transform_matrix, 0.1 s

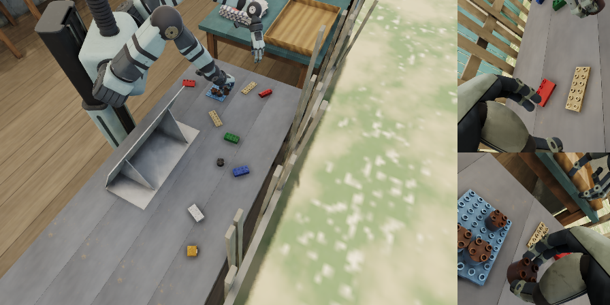R 471 11 78, 0 -1 -100, 72 70 0, 24, tips 13 21 104, 20 58 105, 5 58 105, -8 36 47. L 621 181 127, 0 0 -100, -23 97 0, 46, tips 12 -10 104, 20 -69 105, 5 -69 105, -8 -34 55. Base. Camera 433 -855 945, 3 52 -86, 100 -5 1
right matrix: -0.698 0.716 0.000 0.471 0.716 0.698 -0.005 0.011 -0.004 -0.004 -1.000 0.078; gripper: 0.024; thumb: 0.013 0.021 0.104; index: 0.020 0.058 0.105; middle: 0.005 0.058 0.105; ring: -0.008 0.036 0.047
left matrix: -0.973 -0.230 0.003 0.621 -0.230 0.973 -0.004 0.181 -0.002 -0.004 -1.000 0.127; gripper: 0.046; thumb: 0.012 -0.010 0.104; index: 0.020 -0.069 0.105; middle: 0.005 -0.069 0.105; ring: -0.008 -0.034 0.055
base: 0.000 0.000 0.000

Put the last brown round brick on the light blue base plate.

right matrix: -0.711 0.704 -0.001 0.459 0.704 0.711 -0.006 0.072 -0.004 -0.005 -1.000 0.076; gripper: 0.010; thumb: 0.015 0.044 0.096; index: 0.018 0.046 0.101; middle: 0.005 0.046 0.100; ring: -0.008 0.036 0.046
left matrix: -0.973 -0.230 0.003 0.621 -0.230 0.973 -0.003 0.181 -0.002 -0.004 -1.000 0.127
